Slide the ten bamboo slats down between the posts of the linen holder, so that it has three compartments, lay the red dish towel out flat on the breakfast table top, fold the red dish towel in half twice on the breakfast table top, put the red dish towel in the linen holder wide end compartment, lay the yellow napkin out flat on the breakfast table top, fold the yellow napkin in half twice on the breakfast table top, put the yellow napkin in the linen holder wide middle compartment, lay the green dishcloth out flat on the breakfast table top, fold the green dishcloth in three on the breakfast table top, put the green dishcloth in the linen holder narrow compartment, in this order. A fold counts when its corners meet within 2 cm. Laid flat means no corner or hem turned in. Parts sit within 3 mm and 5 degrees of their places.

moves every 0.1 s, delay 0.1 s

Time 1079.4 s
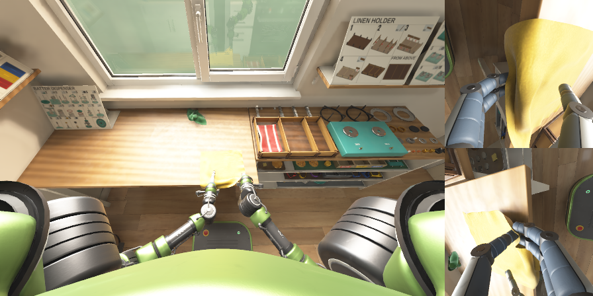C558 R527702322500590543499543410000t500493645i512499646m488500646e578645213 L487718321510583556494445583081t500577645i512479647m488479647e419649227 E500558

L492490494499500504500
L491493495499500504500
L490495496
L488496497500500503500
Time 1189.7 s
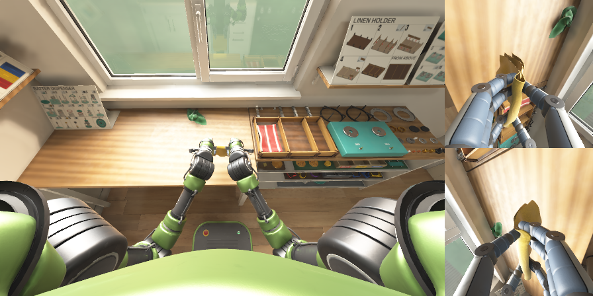C558 R509661354487581558493557418000t500496646i512508648m488509647e558654238 L485662354513581557494443582000t500506647i512490648m488491648e439654237 E500558

B503481500
B505473499
R505500500 L504499499 B507465499
B508458499
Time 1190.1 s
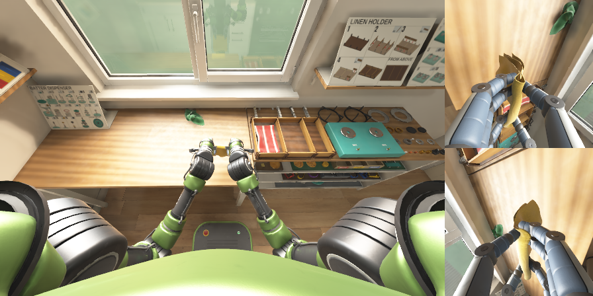C558 R510661354488581558493557418000t500496646i512508648m488509647e560654238 L486662354513581557494443582000t500506647i512490648m488491648e440654237 E500558

B509452499
B510446499
B511440499
B512436499
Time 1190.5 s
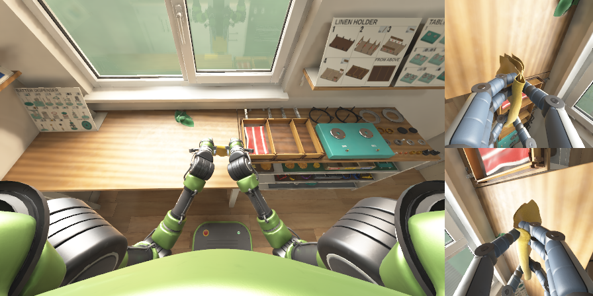C558 R509661354488581558493557418000t500496646i512508648m488509647e559654238 L486662354513581557494443582000t500506647i512490648m488491648e439654237 E500558

B513432499
B513429499
B513427499
B513427498
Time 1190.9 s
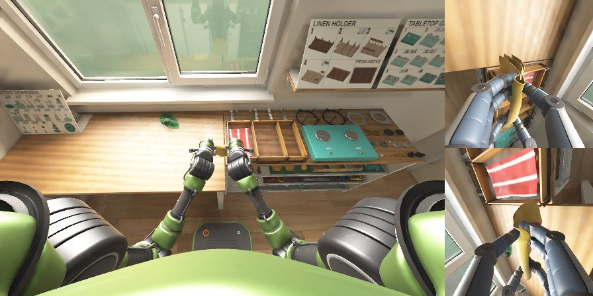C558 R509662354488581558493557418000t500496646i512508648m488509647e559654238 L485662354513581557494443582000t500506647i512490648m488491648e439654237 E500558

B514427498
B514428498
B513429499
B512432499
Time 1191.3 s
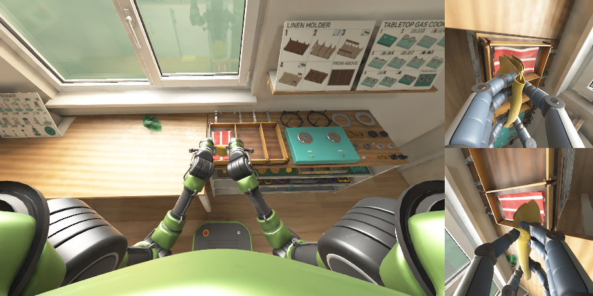C558 R509661354487581558493557418000t500496646i512508648m488509647e558654238 L485662354513581557494443582000t500506647i512490648m488491648e438654237 E500558

B512436499
B511440499
B510445499
B509452499
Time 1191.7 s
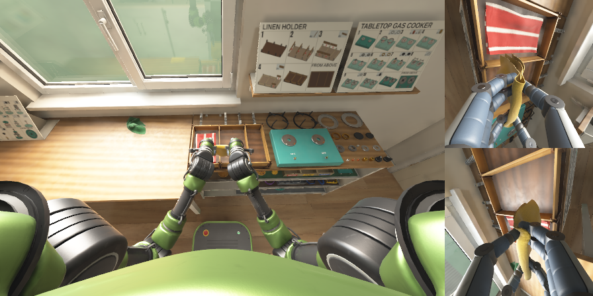C558 R509661354487581558493557418000t500496646i512508648m488509647e558654238 L485662354513581557494443582000t500506647i512490648m488491648e438654237 E500558

B508459499
B506466499
B505473500
B504481500
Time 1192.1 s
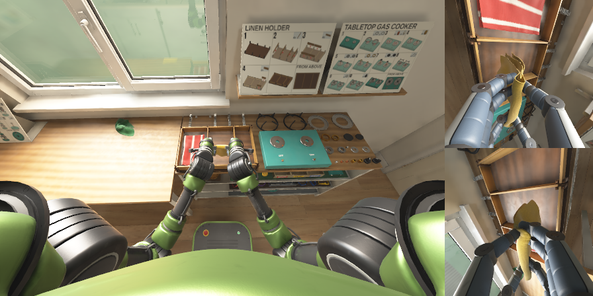C558 R509662354487581558493557418000t500496646i512508648m488509647e557654238 L485662354513581557494443582000t500506647i512490648m488491648e437654236 E500558

B502489500
hold
hold
hold
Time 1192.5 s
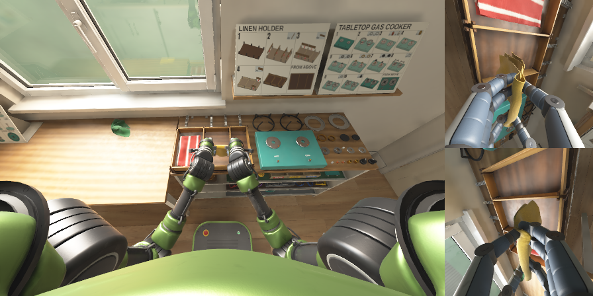C558 R509662354487581558493557418000t500496646i512508648m488509647e557654238 L485662354513581557494443582000t500506647i512490648m488491648e437654236 E500558

hold
hold
hold
hold
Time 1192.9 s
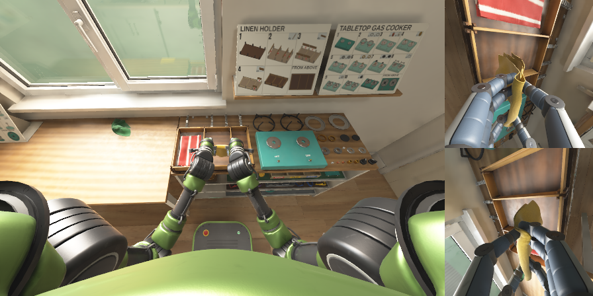C558 R509662354488581558493557418000t500496646i512508648m488509647e559654238 L485662354513581557494443582000t500506647i512490648m488491648e439654237 E500558

hold
hold
hold
hold
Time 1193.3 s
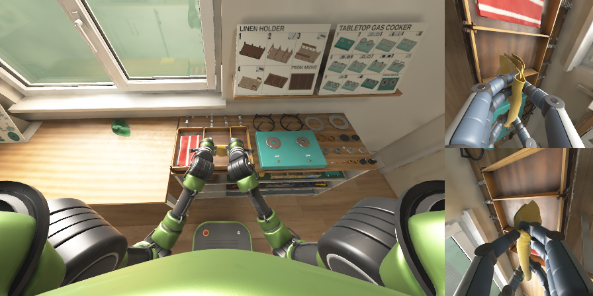C558 R509661354487581558493557418000t500496646i512508648m488509647e558654238 L485662354513581557494443582000t500506647i512490648m488491648e439654237 E500558

hold
hold
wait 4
R498499504 L498500504
R495499510 L495500510
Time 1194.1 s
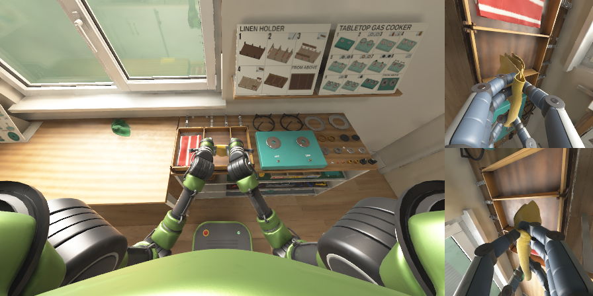C558 R509661354487581558493557418000t500496646i512508648m488509647e558654238 L485662354513581557494443582000t500506647i512490648m488491648e439654237 E500558

R491500519499499500500 L492500519499499500500
R489502527498499500500 L489500527498499500500
R489503534497498500500 L489501532497499500500
R490504538 L489502536
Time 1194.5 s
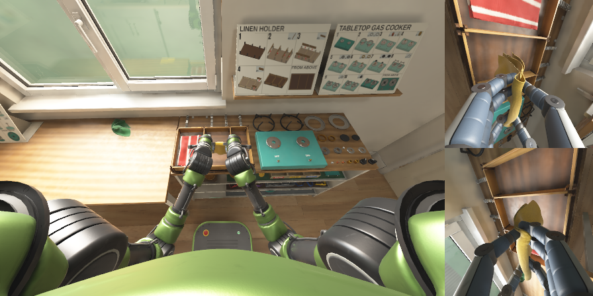C558 R506662361487582556494556417000t500496646i512508648m488509647e555654243 L483662361512582556493444583000t500506647i512490648m488491648e441654240 E500558

R490505540497498500500 L491503539498499500500
R491507542497499500500 L493504542498499500500
R492508545497499500500 L495508545497500500500
R494510548497500500500 L495512548497500500500
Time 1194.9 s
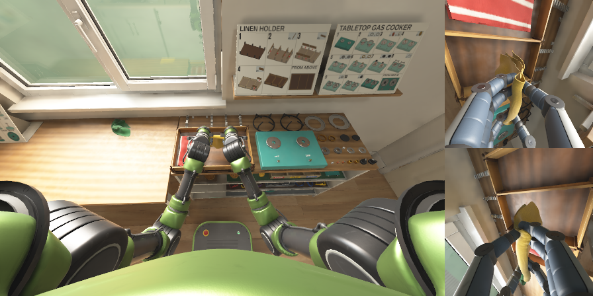C558 R503664373486584553495553415000t500496646i512508648m488509647e549654254 L480663373512583554493446584000t500506647i512490648m488491648e445654250 E500558

R496512548497500500500 L496515548496501500500
R498513545497500500500 L496515545
R499515540497499500500 L497516539497500500500
R499516535497499500500 L497516534497500500500
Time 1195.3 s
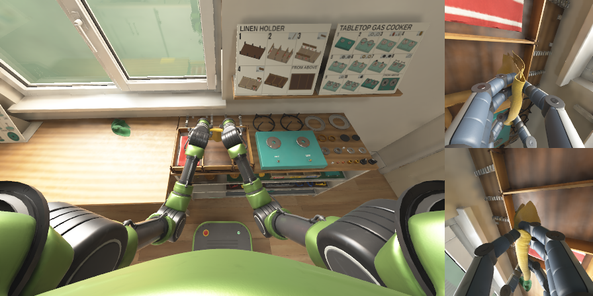C558 R502668388486586550496550413000t500496646i512508648m488509647e544651267 L479668388512585550493450586000t500506647i512490648m488491648e449652263 E500558

R499518530497499500500 L498518530497500500500
R500519526497500500500 L499519526497501500500
R501518520 L500519520497501500500
R501514514498500500500 L500516514
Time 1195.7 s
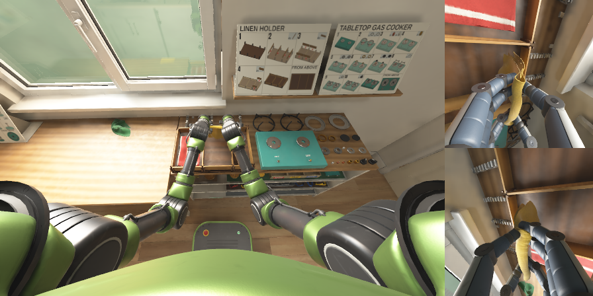C558 R502674398486587547496547412000t500496646i512508648m488509647e541648276 L478675397513587547494453588000t500506647i512490648m488491648e451650272 E500558

R501509507 L500510507
L500504503
hold
hold
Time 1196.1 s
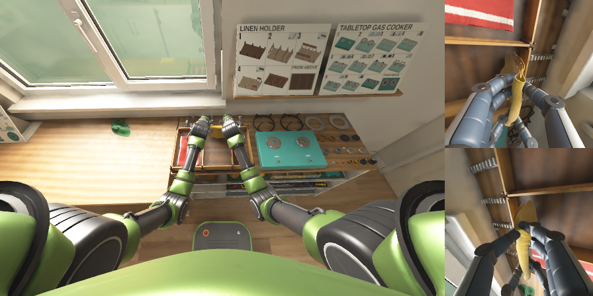C558 R502678401486588545496545411000t500496646i512508648m488509647e540647279 L478678400513588546494455589000t500506647i512490648m488491648e451649276 E500558

hold
hold
hold
hold
R500502499 L500501499
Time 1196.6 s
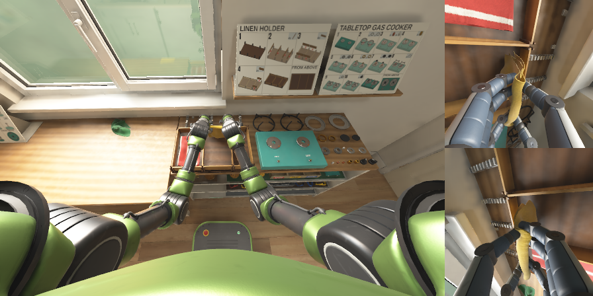C558 R502678401486588545496545411000t500496646i512508648m488509647e540647279 L478678400513588546494455589000t500506647i512490648m488491648e451649276 E500558

R501506498 L501504498
R501511495501500500500 L501509496501500500500
R501515492 L501513493
R500517488 L501516488
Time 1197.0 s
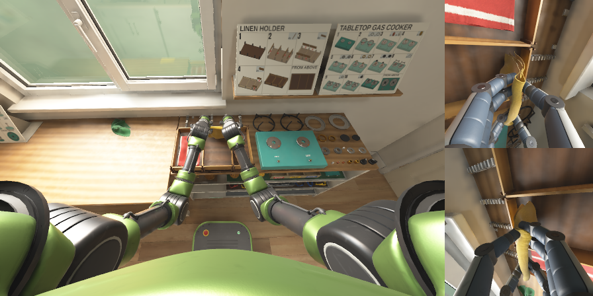C558 R502680400486588546496546411000t500496646i512508648m488509647e540647279 L478680400513588546494454589000t500506647i512490648m488491648e451649275 E500558

R500518484501500501500 L501517484501499500500
R500518480 L501517479
R500518478 L500517477
R500519477500500500500 L500517476500500500500
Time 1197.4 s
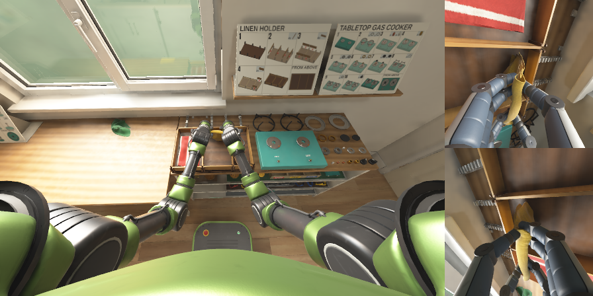C558 R502686396486587546496546412000t500496646i512508648m488509647e542649275 L479685395512587547493453588000t500506647i512490648m488491648e450650271 E500558

R500518478499500500500 L500516477499501500500
R501515481 L500514481
R501511485 L500510485
R501507490499500500500 L500506491499500500500
